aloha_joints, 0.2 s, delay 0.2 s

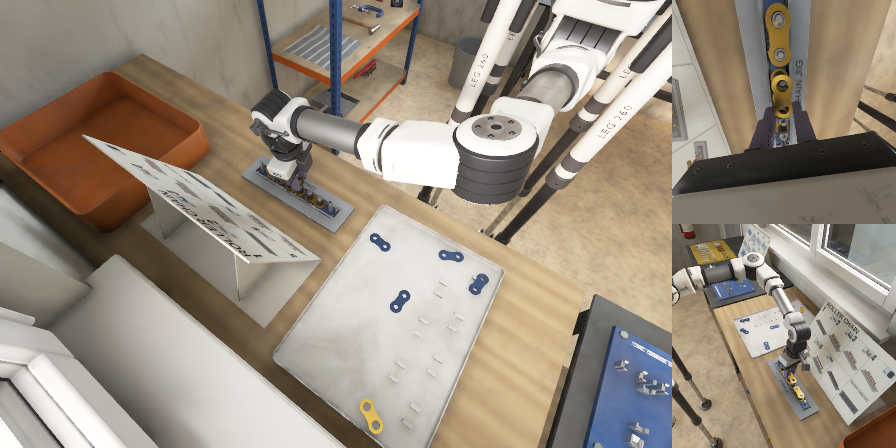R joints -1 95 104 95 78 75 -11, 588 -375 871, -15 0 -99, -97 -20 14, 25. Torso joints 680. Base. Camera 928 -23 1473, -42 -30 -86, -58 81 0
[-0.026, 1.651, 1.819, 1.657, 1.357, 1.315, -0.201, 0.22, 0.680, 0.000, 0.000, 0.000]

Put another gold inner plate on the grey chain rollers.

[-0.024, 1.646, 1.825, 1.654, 1.362, 1.310, -0.200, 0.00, 0.680, 0.000, 0.000, 0.000]
